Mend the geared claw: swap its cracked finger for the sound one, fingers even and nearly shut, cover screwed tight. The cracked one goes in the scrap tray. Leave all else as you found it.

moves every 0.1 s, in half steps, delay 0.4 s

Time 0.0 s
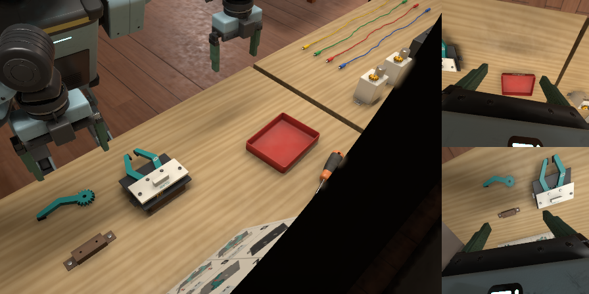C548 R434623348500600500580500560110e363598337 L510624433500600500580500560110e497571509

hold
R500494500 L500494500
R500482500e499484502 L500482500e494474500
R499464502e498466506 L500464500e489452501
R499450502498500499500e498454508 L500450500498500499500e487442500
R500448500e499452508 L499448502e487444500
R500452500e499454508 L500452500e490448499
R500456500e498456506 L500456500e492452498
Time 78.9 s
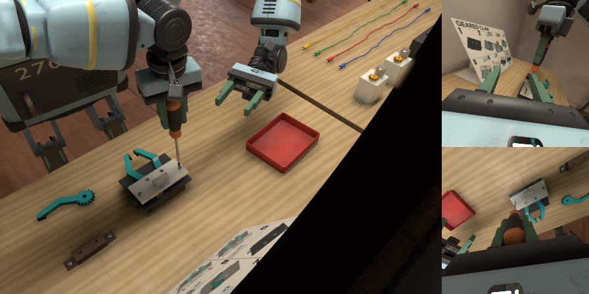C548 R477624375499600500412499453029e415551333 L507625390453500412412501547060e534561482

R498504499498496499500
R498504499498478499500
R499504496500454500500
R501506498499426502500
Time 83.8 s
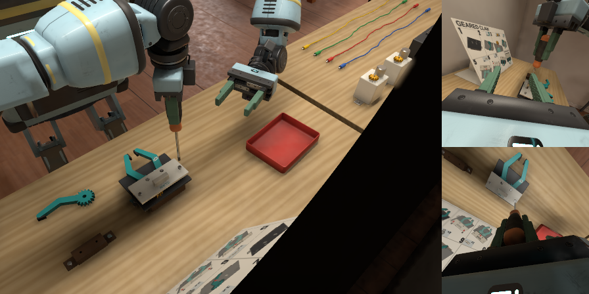C548 R478619376500600500506500600029e417567328 L507625390453500412412501547060e534561482

R485500482500582500500
R481498481500582500500
R480498479500582500500
R478498478500582500500
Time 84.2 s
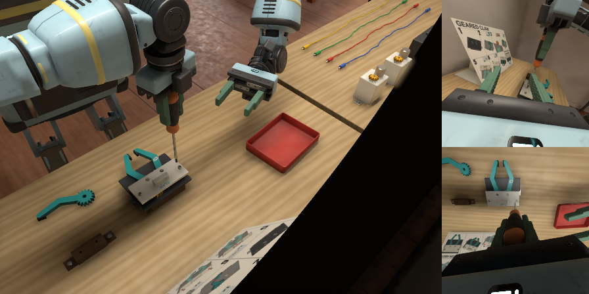C548 R476619375500600500556500583029e416566327 L507625390453500412412501547060e534561482

R476498478500582500500
R476500478500582500500e470478482
R474500475500584500500
R474500475500584500500
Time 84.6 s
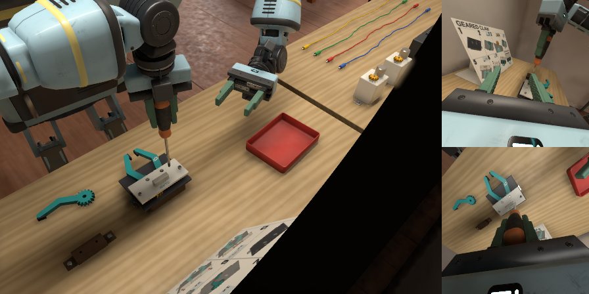C548 R472619370500600500596500528029e411562324 L507625390453500412412501547060e534561482

R474502477500582500500
R476498478500582500500
R477498480500582500500
R479500481500582500500e477478495
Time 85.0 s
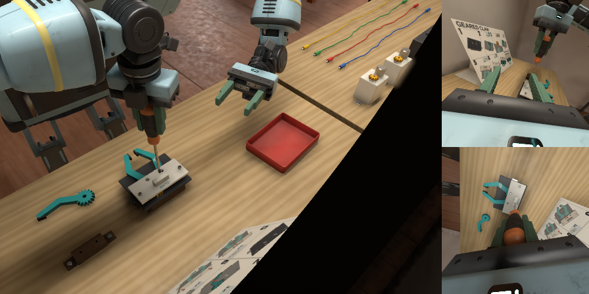C548 R467619365501600500594499467029e405558320 L507624390453500412412501547060e534561482

R483500482500582500500
R481500486500582500500
R485498487500582500500
R490498493499582502500
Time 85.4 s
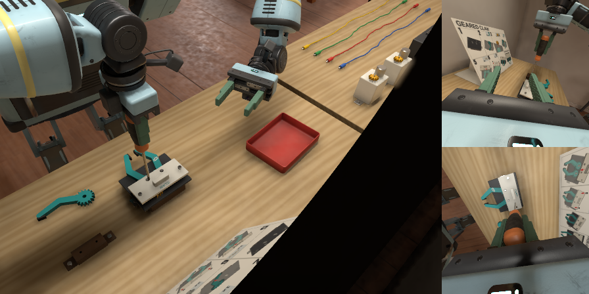C548 R463619361500600500565500424029e399556316 L507625390453500412412501547060e534561482

R491500495500584500500e491474508
R494502498498584499500
R495510496500582500500
R496518499500578500500
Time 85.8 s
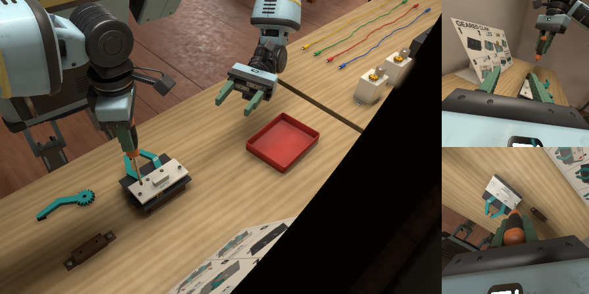C548 R458619357500600500502500400029e394551315 L507625390453501412412501547060e534561482

R500524500500564500500
R501522503500548500500
R499514502500526500500
hold
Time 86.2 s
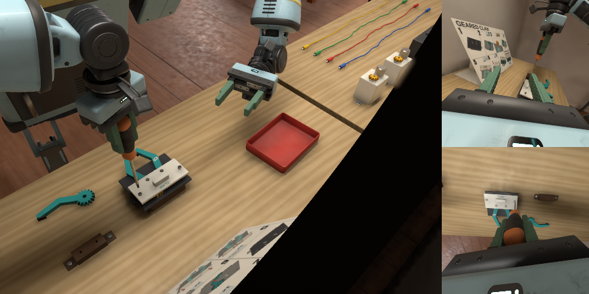C548 R457620356500600499443499418029e393547317 L507625390453500412412501547060e534561482

R500500500
R500500500500500500500
R502500501
R502502501
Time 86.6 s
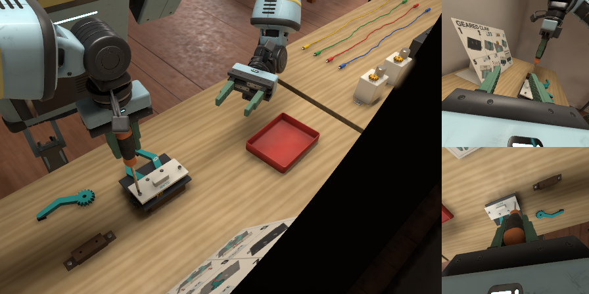C548 R457624356500600499418499443029e394546318 L507625390453500412412501547060e534561482

R502502501
R502504501
R500506500
R500508500
R498506499
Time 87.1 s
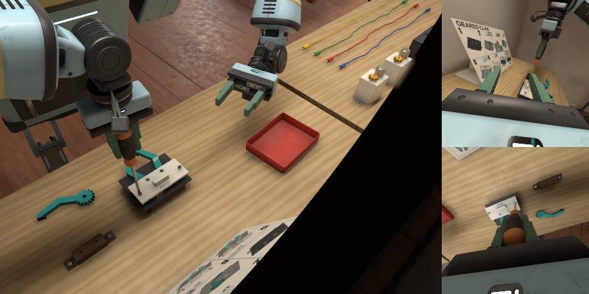C548 R457625356500600499417499444029e394546318 L507625390453500412412501547060e534561482

R499506497e501496503
hold
R501504498498492499500
R501504498498484499500
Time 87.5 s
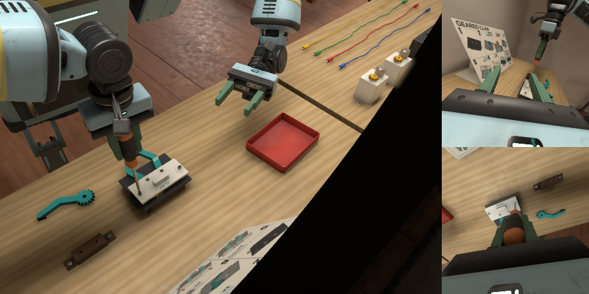C548 R457626356500600500417499444029e395547318 L507625390453500412412501547060e534561482

R501504498498472499500
R501504498498460499500
R501504498498446499500
R501504498498432499500
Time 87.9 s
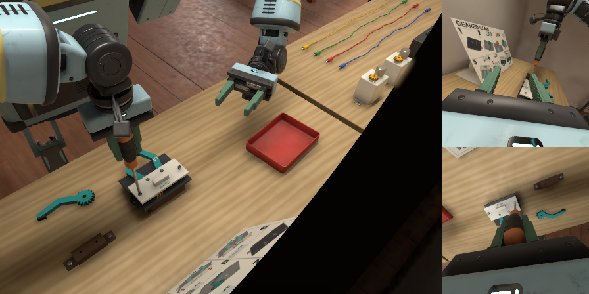C548 R457626356500600500419500442029e395547318 L507625390453500412412501547060e534561482

R503504499498414499500
R503504499498398499500e502522492
R504504495500392500500
R503504497500390500500
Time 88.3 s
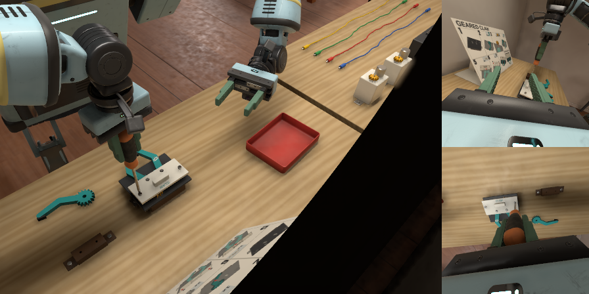C548 R457626356500600500433500425029e395549317 L507625390453500412412501547060e534561482

R501504498499388497500e501520492
R503504499499388497500
R504504499500390500500
R502504501498390499500
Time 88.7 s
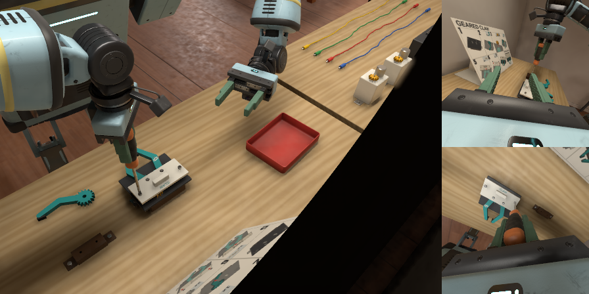C548 R457626356499600500503500400029e395554315 L507625390453501412412501547060e534561482

R500504500499390497500
R501504498501390498500e499516496
R502504501500390500500
R501504503498390499500
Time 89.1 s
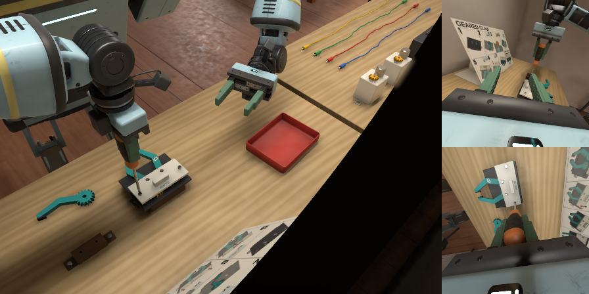C548 R457626356500600500568500427029e395559313 L507625390453500412412501547060e534561482

R501504503498390499500
R500504500500388500500
R500502500500390500500e499514496
R500502500500390500500
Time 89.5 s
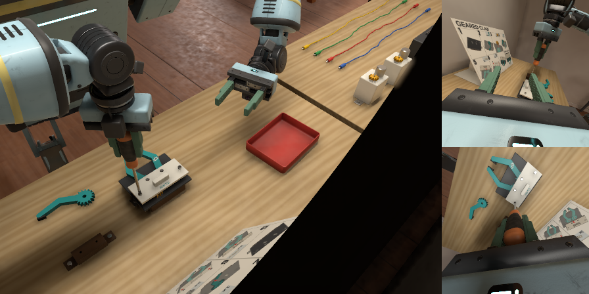C548 R457626357500600500600500509029e395562312 L507625390453500412412501547060e534561482

R500504500500390500500
R497504501500392500500e501510498
R498504499500402500500
R497504501498414499500
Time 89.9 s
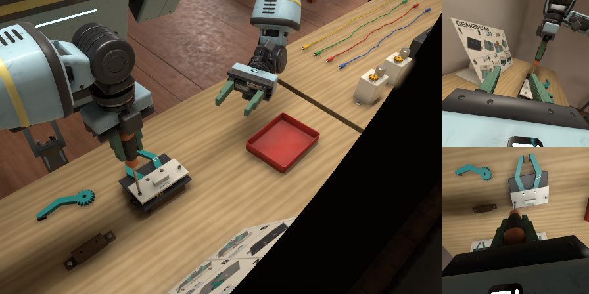C548 R457626357500600500569500572029e396566311 L507625390453500412412501547060e534561482

R499504497500432500500
R499504497500452500500
R499504497500474500500
hold
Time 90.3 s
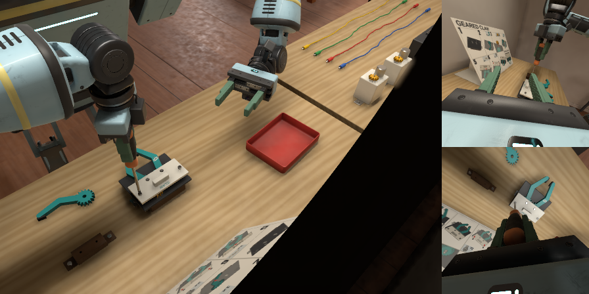C548 R457626357500600500498500600029e395569311 L507625390453501412412501547060e534561482

hold
R502500501497500501500
R502496501
R502490501
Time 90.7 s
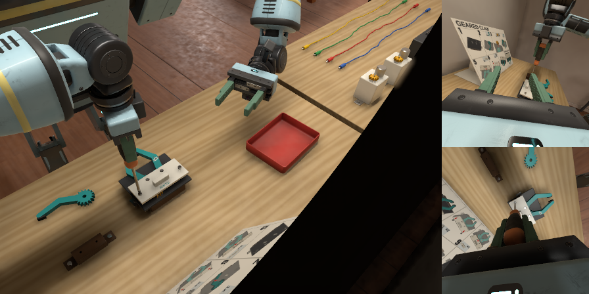C548 R457626357500600501454499589029e395570310 L507625390453501412412501547060e534561482

R500486500
R500490500
hold
hold
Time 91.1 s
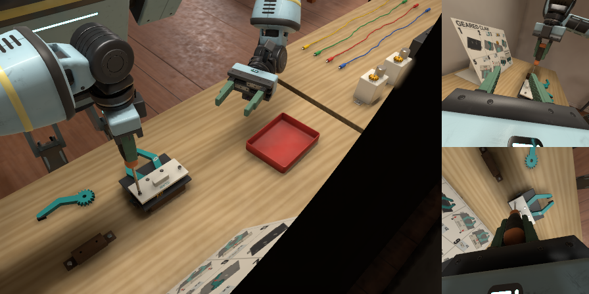C548 R457626357500600500453499588029e396570310 L507625390453500412412501547060e534561482

hold
R499500502500522500500
R499500502500548500500e499488502
R502500501500574500500
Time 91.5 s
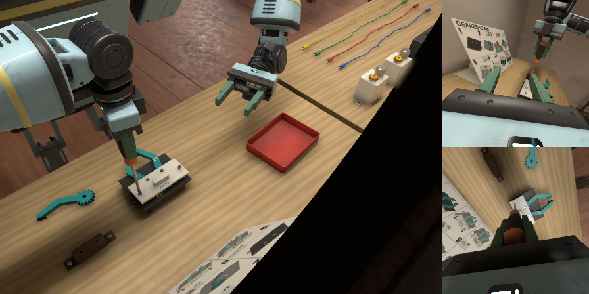C548 R457624357500600500453500588029e396569311 L507625390453500412412501547060e534561482

R503500499500592500500
R503500499500604500500
R498500499501606498500e495482503
R498500499501604498500
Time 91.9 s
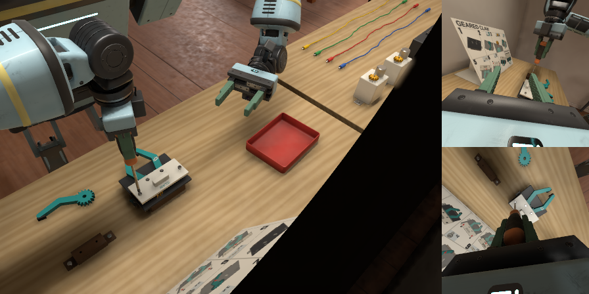C548 R457624357500600500469500595029e396568311 L507625390453501412412501547060e534561482

R503500499500604500500
R501504498502606501500e501486504
R502498501500606500500
R501496498500606500500
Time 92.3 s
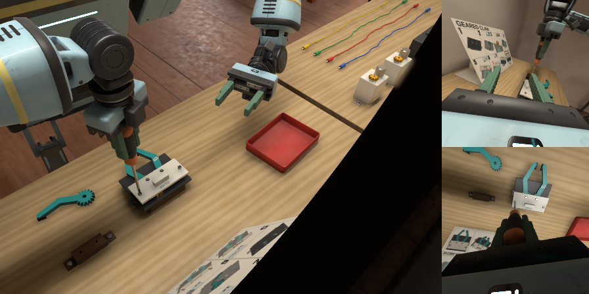C548 R457624357500600500549500587029e395565311 L507624390453500412412501547060e534561482

R501500498500606500500e497480503
R497498497501606498500
R499500497500604500500
R499500497500606500500e498480508
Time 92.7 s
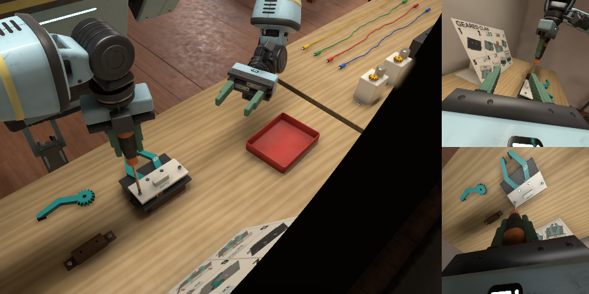C548 R458624357500600500596500527029e395562312 L507625390453500412412501547060e534561482

R497500501498606499500
R495498503498606499500
R499494497501606498500
R499502497502606501500e499476508
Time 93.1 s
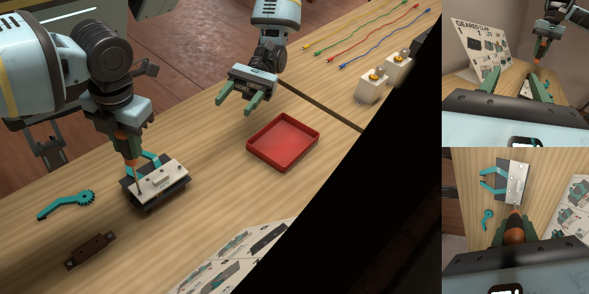C548 R457624356500600500592500460029e394558313 L507625390453500412412501547060e534561482

R500500500500606500500
R499500502498606499500
R497504501500606500500e500476513
R500496500500604500500
